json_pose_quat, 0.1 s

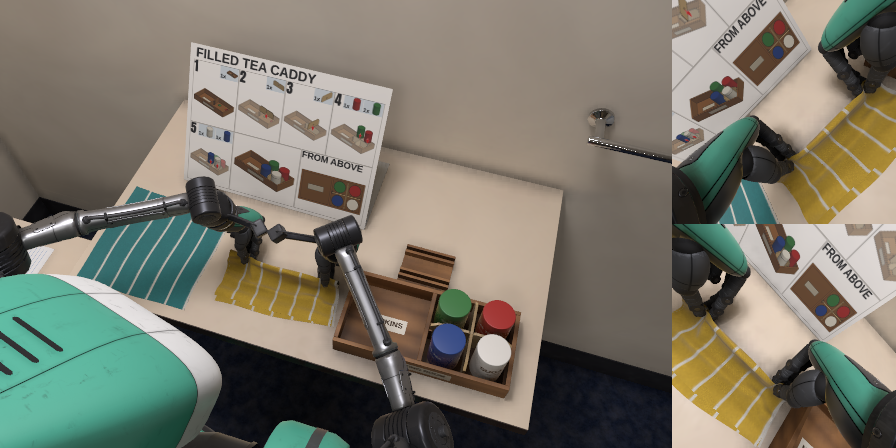R 515 -84 34, -29 0 -96, 94 21 -28, 0, tips 15 37 125, 24 48 125, 6 48 126, -10 43 56, -22 42 51. L 516 79 34, -29 0 -96, -93 21 28, 0, tips 14 -38 125, 25 -50 126, 6 -50 126, -10 -43 56, -22 -42 51. Base. Camera -45 -282 1072, 54 17 -82, 30 -95 0
{"right": {"position": [0.515, -0.084, 0.034], "rotation": [0.113, -0.621, -0.770, 0.090], "gripper": 0.000, "thumb": [0.015, 0.037, 0.125], "index": [0.024, 0.048, 0.125], "middle": [0.006, 0.048, 0.126], "ring": [-0.010, 0.043, 0.056], "little": [-0.022, 0.042, 0.051]}, "left": {"position": [0.516, 0.079, 0.034], "rotation": [0.114, 0.620, -0.771, -0.092], "gripper": 0.000, "thumb": [0.014, -0.038, 0.125], "index": [0.025, -0.050, 0.126], "middle": [0.006, -0.050, 0.126], "ring": [-0.010, -0.043, 0.056], "little": [-0.022, -0.042, 0.051]}, "base": [0.000, 0.000, 0.000]}

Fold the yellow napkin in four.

{"right": {"position": [0.518, -0.083, 0.029], "rotation": [0.122, -0.620, -0.769, 0.095], "thumb": [0.016, 0.052, 0.121], "index": [0.022, 0.042, 0.123], "middle": [0.005, 0.041, 0.123], "ring": [-0.011, 0.042, 0.056], "little": [-0.021, 0.042, 0.051]}, "left": {"position": [0.519, 0.079, 0.028], "rotation": [0.121, 0.619, -0.770, -0.100], "thumb": [0.016, -0.053, 0.120], "index": [0.022, -0.043, 0.123], "middle": [0.006, -0.044, 0.122], "ring": [-0.011, -0.043, 0.055], "little": [-0.021, -0.042, 0.051]}}
